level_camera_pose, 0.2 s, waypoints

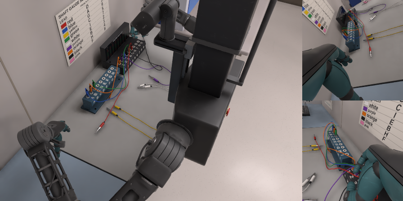R -32 948 1280, 15 91 -38, -93 0 -36, 12, tips 18 27 106, 17 67 108, 6 43 74, -10 41 66. L -314 922 572, 0 100 0, -10 0 -100, 96, tips 15 12 123, 21 -106 124, 4 -106 125, -13 -107 122. Base. Camera 1148, 3 76 65, 100 -3 0
R492737570515591462407500464012t500500500i500500500m500500500r500500500 L421731393500600500490500400096t500500500i500500500m500500500r500500500 B500500500

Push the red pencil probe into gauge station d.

R488737560519593468414500449012
